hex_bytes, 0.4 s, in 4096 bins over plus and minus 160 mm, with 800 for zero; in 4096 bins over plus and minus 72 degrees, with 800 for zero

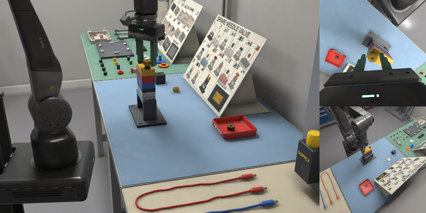R -45 388 1214, 0 100 0, -81 0 59, 41. Base. Camera 598, -1 41 91, 100 1 0

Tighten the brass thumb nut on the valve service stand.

800800800800800800AA4800800800
